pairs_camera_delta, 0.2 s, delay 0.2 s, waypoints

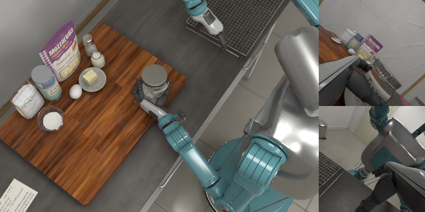R 173 -236 1372, 0 37 93, 75 61 -24, 96, tips 15 -12 123, 21 106 124, 4 106 125. L -23 -79 1400, 8 -89 46, 100 8 -3, 95, tips 14 13 122, 21 -101 126, 3 -94 125. Camera 1395, 0 -38 -93

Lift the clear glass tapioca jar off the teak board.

R: position x=+0 y=+0 z=+0 rotation rx=-0.3 ry=+17.3 rz=+42.2 middle middle_x=+0 middle_y=+0 middle_z=+0 | L: position x=+80 y=-55 z=+23 rotation rx=+0.5 ry=+1.9 rz=+5.2 grip=-15 thumb thumb_x=+2 thumb_y=-43 thumb_z=+1 index index_x=-1 index_y=+31 index_z=+3 middle middle_x=+1 middle_y=+18 middle_z=-2
